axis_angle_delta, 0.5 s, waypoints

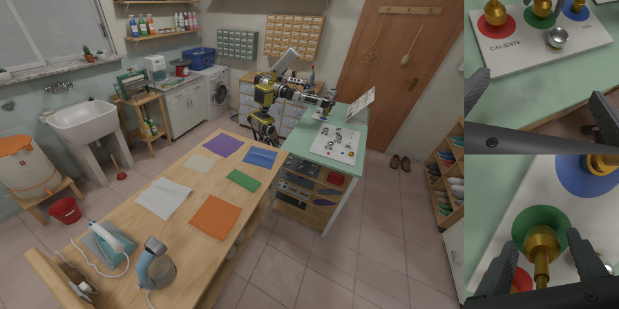R 507 -351 896, 0 0 -100, -93 36 0, 55. L 519 -142 952, -11 -77 -63, -99 14 0, 110. Base. Camera -1332 -1322 1797, 44 64 -63, 83 -56 1

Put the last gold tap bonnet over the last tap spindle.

right position: 0.1 0.1 2.8; rotation: -0.02 0.03 -1.00 0.1
left position: 0.0 0.0 0.0
base: 0.0 0.0 0.0
